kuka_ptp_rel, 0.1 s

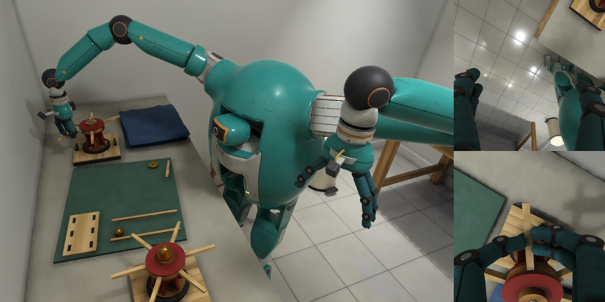R joints -60 140 9 67 -22 52 -123, 378 -623 118, 0 -1 -100, 1 -100 1, 4, tips 0 -12 129, 12 9 131, -12 10 130. L joints 117 110 -80 125 -58 105 -48, 271 368 367, 0 0 -100, 0 -100 0, 126, tips 0 75 145, 12 -74 147, -12 -74 147. Torso joints 487. Base. Camera 769 502 792, -63 -53 -57, -66 75 4

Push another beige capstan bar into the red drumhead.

R: PTP_REL {A1 0.79, A2 -0.68, A3 -0.41, A4 1.19, A5 -1.00, A6 -0.51, A7 0.21}
R: GRIP(0.0)
L: PTP_REL {A1 -0.15, A2 -0.06, A3 -0.14, A4 0.05, A5 -0.06, A6 -0.12, A7 -0.01}
